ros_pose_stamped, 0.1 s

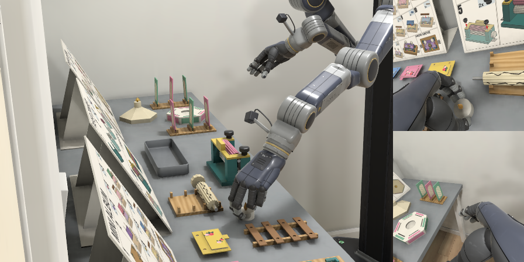R 262 -240 150, 67 -12 -74, -21 -98 -4, 96, tips 15 -12 123, 21 106 124, 4 106 125, -13 107 122, -28 104 102. L 738 414 24, 6 -18 -98, -96 -30 -1, 33, tips 15 -20 125, 24 -68 126, 6 -68 126, -10 -40 66, -22 -39 60. Base. Camera 1459 1535 630, -45 -84 -30, -87 48 -4
right_pose: {position: {x: 0.2621, y: -0.2399, z: 0.1496}, orientation: {x: 0.926, y: -0.104, z: 0.363, w: 0.021}}
right_gripper: {position: 0.0960}
right_thumb: {thumb_x: 0.0149, thumb_y: -0.0120, thumb_z: 0.1231}
right_index: {index_x: 0.0211, index_y: 0.1057, index_z: 0.1242}
right_middle: {middle_x: 0.0039, middle_y: 0.1062, middle_z: 0.1253}
right_ring: {ring_x: -0.0126, ring_y: 0.1067, ring_z: 0.1216}
right_little: {little_x: -0.0282, little_y: 0.1044, little_z: 0.1022}
left_pose: {position: {x: 0.7382, y: 0.4143, z: 0.0236}, orientation: {x: 0.801, y: -0.591, z: 0.078, w: 0.053}}
left_gripper: {position: 0.0327}
left_thumb: {thumb_x: 0.0152, thumb_y: -0.0200, thumb_z: 0.1248}
left_index: {index_x: 0.0239, index_y: -0.0677, index_z: 0.1256}
left_middle: {middle_x: 0.0059, middle_y: -0.0677, middle_z: 0.1260}
left_ring: {ring_x: -0.0095, ring_y: -0.0403, ring_z: 0.0665}
left_little: {little_x: -0.0216, little_y: -0.0394, little_z: 0.0600}
base: {forward: 0.0000, left: 0.0000, turn_left: 0.000}

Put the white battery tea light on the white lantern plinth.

right_pose: {position: {x: 0.2623, y: -0.2397, z: 0.1495}, orientation: {x: 0.926, y: -0.104, z: 0.363, w: 0.021}}
left_pose: {position: {x: 0.7385, y: 0.4143, z: 0.0282}, orientation: {x: 0.801, y: -0.591, z: 0.078, w: 0.053}}
left_gripper: {position: 0.0163}
left_thumb: {thumb_x: 0.0162, thumb_y: -0.0340, thumb_z: 0.1218}
left_index: {index_x: 0.0229, index_y: -0.0647, index_z: 0.1246}
left_middle: {middle_x: 0.0059, middle_y: -0.0637, middle_z: 0.1240}
left_ring: {ring_x: -0.0095, ring_y: -0.0403, ring_z: 0.0635}
left_little: {little_x: -0.0206, little_y: -0.0394, little_z: 0.0570}
base: {forward: 0.0000, left: -0.0002, turn_left: 0.000}
